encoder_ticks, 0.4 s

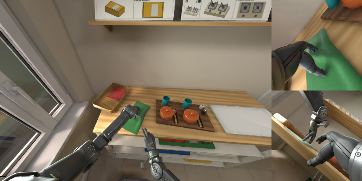R joints -11 21 -45 93 -118 -35 129, 404 -37 872, 78 25 -57, 55 18 82, 70, tips 12 -2 104, 20 81 105, 6 81 105, -9 34 56, -18 33 50. L joints 26 7 -38 79 6 -61 24, 562 29 872, 2 1 -100, -96 26 -1, 75, tips 10 3 104, 20 -84 106, 6 -85 105, -8 -34 54, -17 -33 49. Torso joints 851. Base. Head 4 42. Camera 135 5 1528, 74 5 -67, 7 -100 0
1919,2286,1532,3109,705,1648,3515,70,12,-2,104,20,81,105,6,81,105,-9,34,56,-18,33,50,2344,2123,1612,2945,2114,1355,2316,75,10,3,104,20,-84,106,6,-85,105,-8,-34,54,-17,-33,49,851,0,0,2048,2094,2525

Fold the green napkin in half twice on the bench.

1920,2286,1532,3109,705,1648,3515,70,12,-2,104,20,81,105,5,81,105,-9,34,56,-18,33,50,2321,2076,1631,2941,1991,1310,2448,74,13,2,105,20,-84,106,5,-83,105,-8,-34,54,-18,-33,49,851,0,0,2048,2094,2525
